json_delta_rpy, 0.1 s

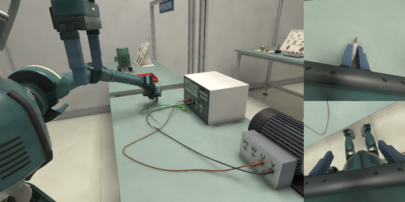R 288 5 392, 0 0 -100, 0 -100 0, 110. L 430 783 21, 20 67 -71, 96 -28 0, 12. Base. Camera 403 -368 469, 0 93 -38, 100 -3 -6

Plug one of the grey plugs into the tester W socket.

{"left": {"position": {"x": 3.8, "y": -7.8, "z": 11.6}, "rotation": {"roll": 0.0, "pitch": 0.0, "yaw": -2.6}, "grip": 0.00}}
